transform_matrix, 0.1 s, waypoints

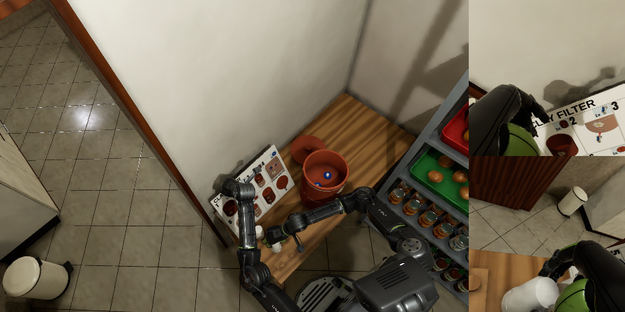R 452 28 110, 0 0 -100, 50 86 0, 39, tips 15 19 124, 24 71 125, 6 74 125, -10 40 63, -21 39 57. L 680 24 369, -3 -14 -99, -98 -19 6, 30, tips 15 -16 124, 15 -77 125, 7 -44 74, -10 -40 66, -21 -39 59. Base. Camera 194 260 1645, 42 -23 -88, -67 -74 -13
right matrix: -0.865 0.502 -0.004 0.452 0.502 0.865 0.000 0.028 0.004 -0.002 -1.000 0.110; gripper: 0.039; thumb: 0.015 0.019 0.124; index: 0.024 0.071 0.125; middle: 0.006 0.074 0.125; ring: -0.010 0.040 0.063; little: -0.021 0.039 0.057
left matrix: 0.193 -0.981 -0.029 0.680 -0.972 -0.187 -0.142 0.024 0.134 0.055 -0.989 0.369; gripper: 0.030; thumb: 0.015 -0.016 0.124; index: 0.015 -0.077 0.125; middle: 0.007 -0.044 0.074; ring: -0.010 -0.040 0.066; little: -0.021 -0.039 0.059
base: 0.000 0.000 0.000

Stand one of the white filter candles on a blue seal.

right matrix: -0.864 0.503 0.006 0.452 0.503 0.864 0.004 0.028 -0.003 0.006 -1.000 0.131; gripper: 0.024; thumb: 0.016 0.037 0.121; index: 0.023 0.063 0.123; middle: 0.006 0.062 0.122; ring: -0.010 0.040 0.059; little: -0.021 0.040 0.053
left matrix: 0.193 -0.981 -0.028 0.679 -0.972 -0.187 -0.141 0.024 0.133 0.055 -0.990 0.370; gripper: 0.029; index: 0.015 -0.078 0.125; middle: 0.007 -0.043 0.073; ring: -0.010 -0.041 0.065; little: -0.022 -0.039 0.059
